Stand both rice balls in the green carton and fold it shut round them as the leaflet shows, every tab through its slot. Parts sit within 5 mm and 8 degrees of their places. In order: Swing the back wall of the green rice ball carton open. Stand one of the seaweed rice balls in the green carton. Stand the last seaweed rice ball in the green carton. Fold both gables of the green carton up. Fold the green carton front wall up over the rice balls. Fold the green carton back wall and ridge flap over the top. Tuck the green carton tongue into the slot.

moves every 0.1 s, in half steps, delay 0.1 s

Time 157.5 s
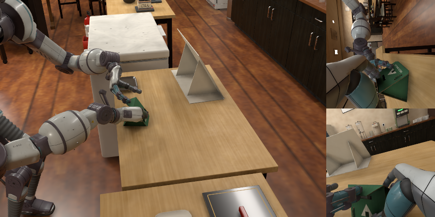C531 R463716588503567574600500496047t522513653i522603654m509556579e353679467 L458703613577553465534513593117t521514652i527383656m506370654e350707730

L497514499502500499500i501499500
L502512499501500493500
L504508498502500490500i501499500
L502504499501500493500i501491499
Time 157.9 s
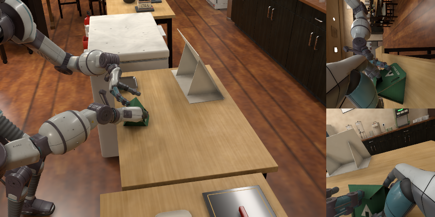C531 R463716588503567574600500496047t522513653i522603654m509556579e353679467 L458705613578552465534513593118t521514652i528383656m507369654e349708730

Li502489498
Li501491498
Li501496499m500501501
Lm499501501
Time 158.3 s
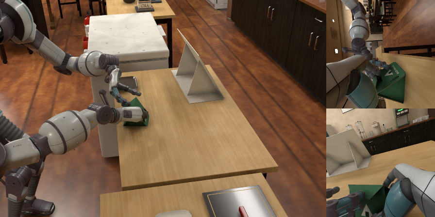C531 R463716588503567574600500496047t522513653i522603654m509556579e353679467 L458705613579550465534512593119t521514652i530371654m507369654e348708730

hold
L502502499m499501500
hold
hold
